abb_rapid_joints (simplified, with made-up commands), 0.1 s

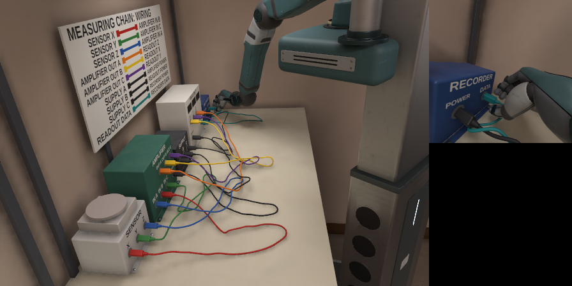R joints 10 99 62 -51 34, 755 -89 49, 65 23 -73, 69 -58 43, 24, tips 15 28 124, 23 66 125, 6 66 125. Torso joints 849. Base. Camera -384 786 567, 72 -53 -44, -63 -77 -9
MoveAbsJ [9.9,98.6,61.5,-51.4,34.3], v10, fine, tool0;
g_MoveTo 23.6;
Set_thumb [15.3,27.5,124.4];
Set_index [23.4,66.4,125.1];
Set_middle [6.3,65.9,125.2];
Set_torso [848.5];
Set_base [0.0,0.0,0.0];

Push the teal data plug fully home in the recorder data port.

MoveAbsJ [9.9,97.4,63.3,-52.0,34.3], v80, fine, tool0;
g_MoveTo 25.5;
Set_thumb [15.4,26.9,124.7];
Set_index [23.4,66.7,125.1];
Set_middle [6.3,67.1,125.2];
